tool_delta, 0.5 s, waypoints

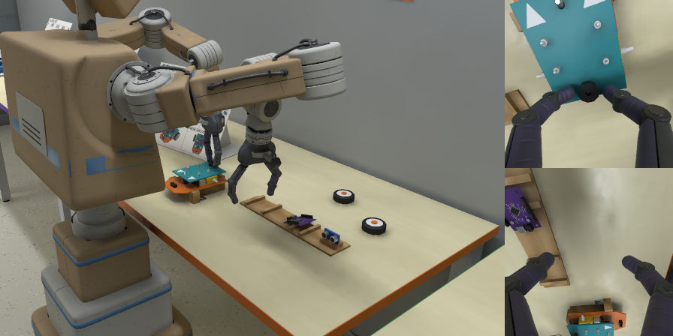R 8 508 1064, -7 99 12, -88 0 -48, 80, tips 0 -49 146, 0 48 147. L -110 529 1333, 0 100 0, -40 0 92, 32, tips 0 24 146, 0 -24 146. Base. Camera 613, 0 38 92, 100 -1 0

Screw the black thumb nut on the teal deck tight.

R499500501500500500501t500500500i500500500 L500500502500500369499t500500500i500500500 B500500500
